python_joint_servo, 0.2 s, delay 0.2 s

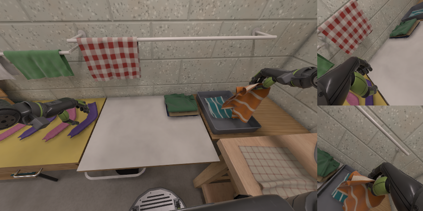R joints 85 101 -73 108 80 -47 18, 452 -513 291, 33 -3 -94, 94 -8 33, 0, tips 17 43 122, 21 58 126, 4 58 125, -12 52 122, -28 54 109. L joints 65 85 -62 124 78 -46 15, 449 288 213, 19 -9 -98, -87 45 -21, 46, tips 14 -17 124, 21 -77 125, 4 -77 126, -13 -78 122, -28 -80 109. Torso joints 434. Base. Head -8 45. Camera 102 -12 586, 70 -10 -71, -14 -99 0
right.servo_j([1.486, 1.755, -1.272, 1.890, 1.390, -0.820, 0.313])
right.gripper.move(0.000)
right.move_thumb(0.017, 0.043, 0.122)
right.move_index(0.021, 0.058, 0.126)
right.move_middle(0.004, 0.058, 0.125)
right.move_ring(-0.012, 0.052, 0.122)
right.move_little(-0.028, 0.054, 0.109)
left.servo_j([1.142, 1.475, -1.083, 2.159, 1.364, -0.809, 0.267])
left.gripper.move(0.046)
left.move_thumb(0.014, -0.017, 0.124)
left.move_index(0.021, -0.077, 0.125)
left.move_middle(0.004, -0.077, 0.126)
left.move_ring(-0.013, -0.078, 0.122)
left.move_little(-0.028, -0.080, 0.109)
torso.move(0.434)
base.move(0.000, 0.000, 0.000)
head.move(-0.139, 0.785)

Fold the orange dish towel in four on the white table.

right.servo_j([1.563, 1.932, -1.319, 2.047, 1.443, -0.797, 0.288])
right.move_thumb(0.018, 0.059, 0.115)
right.move_index(0.020, 0.043, 0.120)
right.move_middle(0.005, 0.051, 0.122)
right.move_ring(-0.012, 0.051, 0.122)
right.move_little(-0.028, 0.053, 0.109)
left.servo_j([1.140, 1.476, -1.084, 2.160, 1.361, -0.806, 0.268])
left.move_thumb(0.015, -0.017, 0.124)
left.move_ring(-0.013, -0.077, 0.122)
torso.move(0.436)
head.move(-0.142, 0.786)
